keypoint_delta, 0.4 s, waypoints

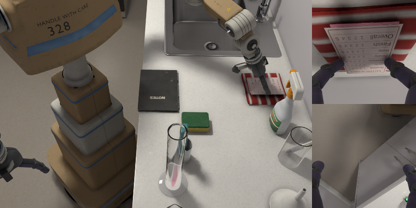R -332 698 316, 0 100 0, 72 0 69, 126, tips 0 -74 146, 0 74 147. L 418 860 812, 51 86 -1, 2 0 100, 66, tips 0 42 146, 0 -41 147. Camera 1805, 0 77 64, 100 0 0

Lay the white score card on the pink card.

R500500501 L500502500500499484500499514t500496500i500504500
